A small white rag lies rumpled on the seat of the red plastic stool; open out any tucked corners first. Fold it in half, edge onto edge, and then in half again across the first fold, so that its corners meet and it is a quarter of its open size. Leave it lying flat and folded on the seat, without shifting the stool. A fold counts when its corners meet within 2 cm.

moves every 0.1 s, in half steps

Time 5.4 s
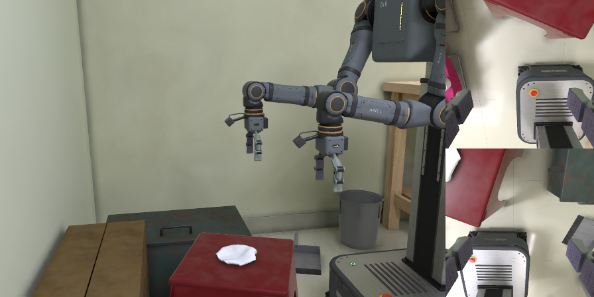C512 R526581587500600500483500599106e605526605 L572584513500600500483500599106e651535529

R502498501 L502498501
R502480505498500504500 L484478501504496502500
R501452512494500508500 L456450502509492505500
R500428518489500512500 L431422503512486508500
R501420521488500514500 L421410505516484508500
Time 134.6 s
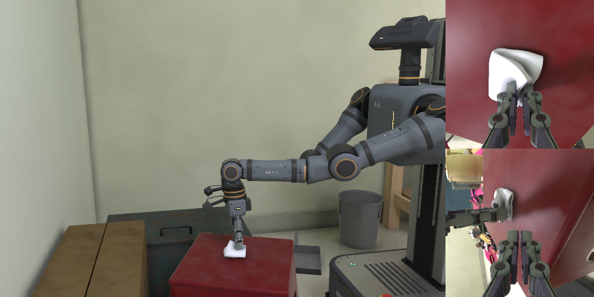C512 R508630565505554416497584554002e586596622 L510636534507599492483509598005e587571530

L504484493505500503500
L505470485511500505500
L507460477516500508500
L507458472516500508500
L507462468520500510500
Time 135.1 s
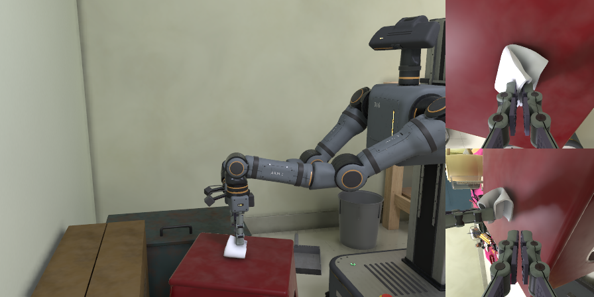C512 R508630565505554416497584554002e586596622 L511630530502600501483500599005e591579528

L506468465522500509500
L506480474517500506500
L505488487
hold
hold
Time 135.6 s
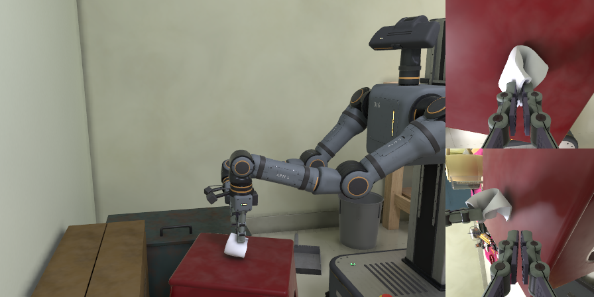C512 R508630565505554416497584554002e586596622 L512626526498600509483490598005e593583524

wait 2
L500500509496510500500
L497504519489518499500
L496504525486526497500
L498506526484528496500
L499510524486526497500
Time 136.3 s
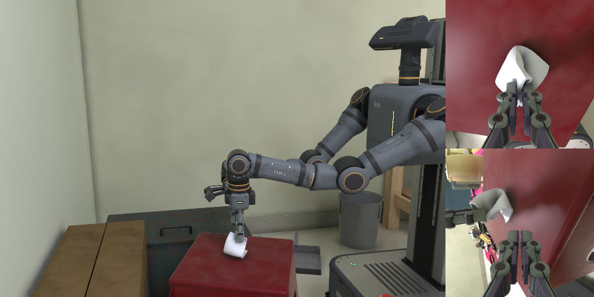C512 R508630565505554416497584554002e586596622 L511627530501600502496498600005e591580527

L498514521487524498500
L499520515492516498500
L499522506
L500516500
hold
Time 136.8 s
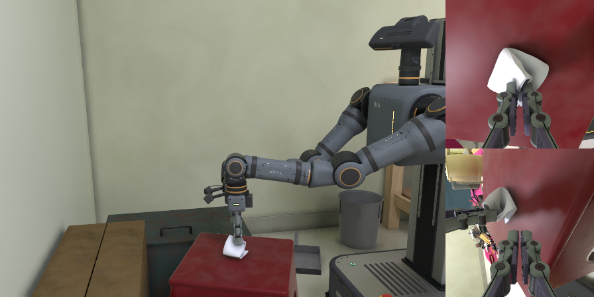C512 R508630565505554416497584554002e586596622 L510632533503600496507504600005e590577530

L503500499
hold
hold
L503498499500500500510
L503500499500500500508
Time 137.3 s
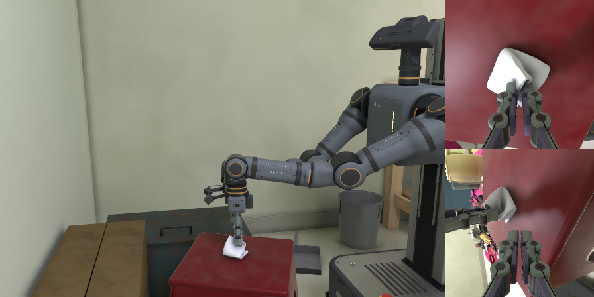C512 R508630565505554416497584554002e586596622 L510632533502600496507504600006e590578530

hold
L503502499
hold
hold
hold
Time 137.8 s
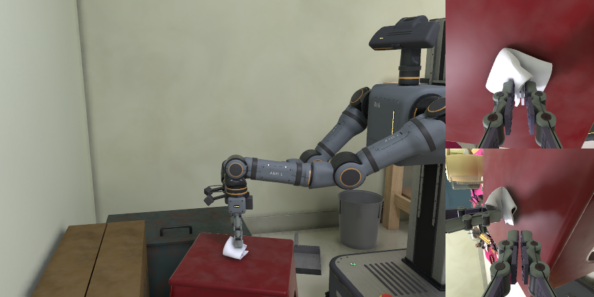C512 R508630565505554416497584554002e586596622 L510633533502600496507504600013e590578530

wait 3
L502496501500500500495
hold
hold
L501498498
hold
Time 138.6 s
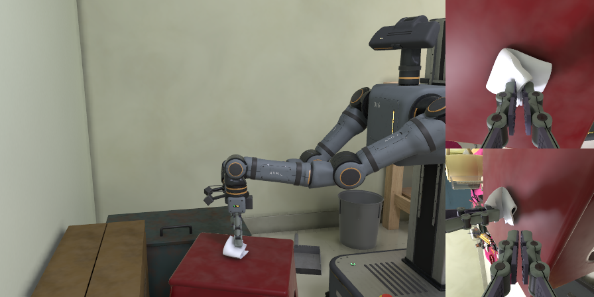C512 R508630565505554416497584554002e586596622 L510633533503600496507504600007e590577530

hold
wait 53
L503480486505500503500
L505464469513498505500
L507460450521490506500
L509472442524484506500
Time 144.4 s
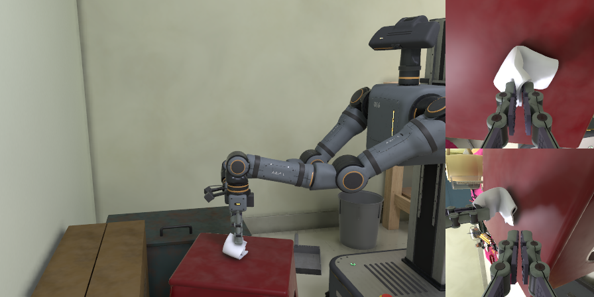C512 R508630565505554416497584554002e586596622 L511628528500600502505498600007e592580526

L511488438525478504500
L513502439524476501500
L514514442521478499500
L514522446516482499500
L514528455512488499500
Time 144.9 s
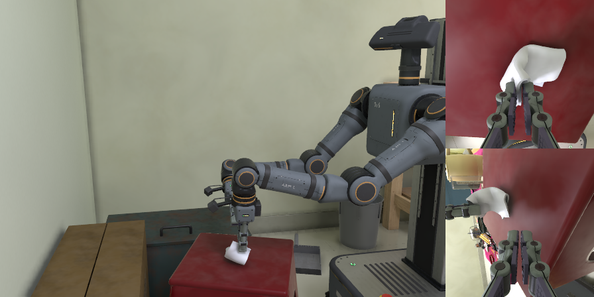C512 R508630565505554416497584554002e586596622 L513629515497598519489481598007e595585514

L512530463509490500500
L512532468507494499500
L511532470506494501505
L510520480
L505508489502498501517
